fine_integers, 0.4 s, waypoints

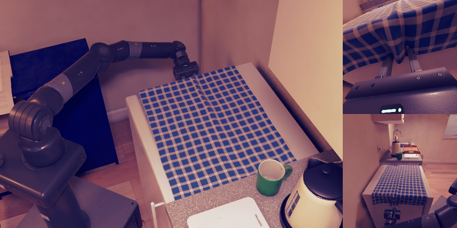R 638 -354 775, -69 -69 -20, -71 71 0, 40. Camera -564 -896 2038, 59 33 -74, 44 -90 -5
63802,-35420,77495,6878,-16677,5662,3953

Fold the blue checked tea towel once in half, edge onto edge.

63715,-35424,77558,6876,-16678,5658,2953
